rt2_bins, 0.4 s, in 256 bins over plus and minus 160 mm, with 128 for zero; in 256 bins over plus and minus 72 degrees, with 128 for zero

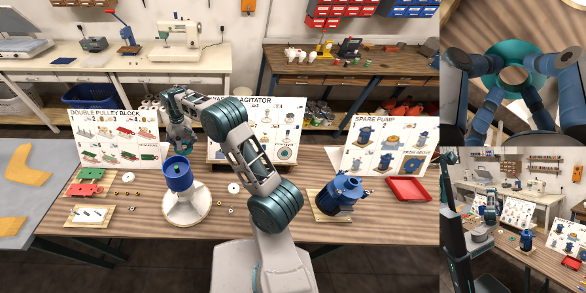R 570 373 134, 1 0 -100, -7 100 0, 39, tips 0 -28 157, 30 0 157, 0 29 157, -27 0 157. Base. Head 3 49. Camera 18 167 762, 66 3 -75, 5 -100 0

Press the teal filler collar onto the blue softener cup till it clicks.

0 102 124 214 128 129 137 217 128 128 128 128 128 128 128 128 128 128 128 128 128 128 128 128 128
